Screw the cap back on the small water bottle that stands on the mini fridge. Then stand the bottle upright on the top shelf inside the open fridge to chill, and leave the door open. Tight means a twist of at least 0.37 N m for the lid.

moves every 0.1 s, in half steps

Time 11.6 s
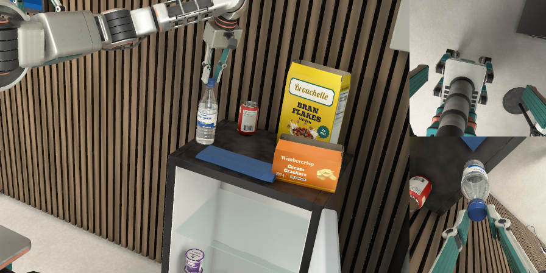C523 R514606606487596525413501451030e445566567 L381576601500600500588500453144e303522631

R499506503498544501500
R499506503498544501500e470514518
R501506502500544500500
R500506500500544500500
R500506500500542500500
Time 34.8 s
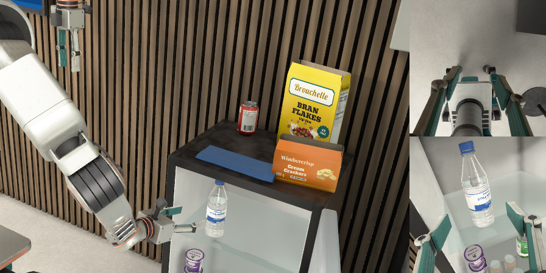C523 R504704552566522572574500433092e455622454 L398608616500600500574500433060e315538632

hold
hold
hold
hold
hold
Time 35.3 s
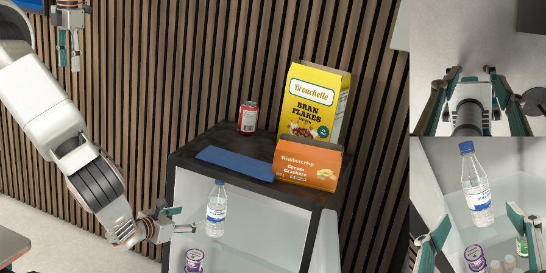C523 R504704552566522572574500433092e455622454 L398608616500600500574500433060e315538632

done
